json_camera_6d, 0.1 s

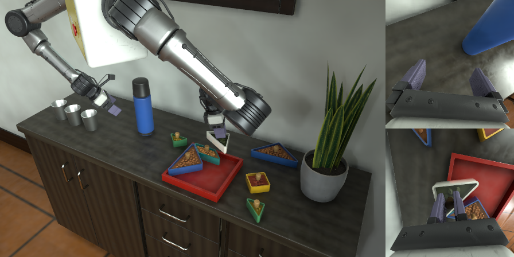R 108 17 1271, 23 82 52, -17 56 -81, 18. L -356 -101 1483, 60 47 64, 42 50 -76, 94. Base. Camera 1719, -2 -83 -56
{"right": {"position": [0.108, 0.017, 1.271], "rotation": [0.958, -0.100, -0.267, -0.169, 0.556, -0.814], "gripper": 0.018}, "left": {"position": [-0.356, -0.101, 1.483], "rotation": [0.683, -0.723, -0.103, 0.417, 0.502, -0.758], "gripper": 0.094}, "base": [0.000, 0.000, 0.000]}

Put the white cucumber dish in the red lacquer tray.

{"right": {"position": [0.128, 0.041, 1.242], "rotation": [0.900, 0.016, -0.436, -0.378, 0.526, -0.762], "gripper": 0.000}, "left": {"position": [-0.357, -0.101, 1.483], "rotation": [0.683, -0.723, -0.103, 0.418, 0.503, -0.757], "gripper": 0.094}, "base": [0.000, 0.000, 0.000]}
